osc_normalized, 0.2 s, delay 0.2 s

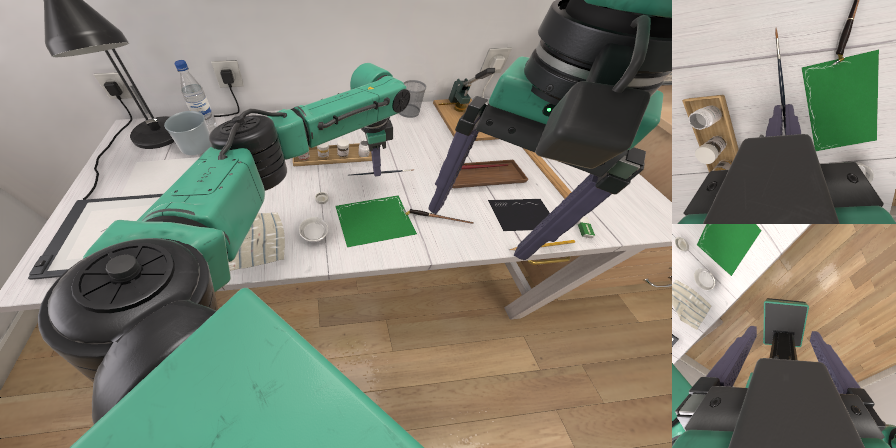R 329 36 338, 0 0 -100, 0 -100 0, 80. L 600 303 68, 12 -13 -98, -72 -70 0, 4. Camera 111 48 553, 46 38 -80, 63 -78 0

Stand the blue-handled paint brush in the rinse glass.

[0.000, 0.000, 0.000, 0.000, 0.000, 0.000, -1.00, 0.000, 0.000, 0.000, 0.000, 0.000, 0.000, 1.00]
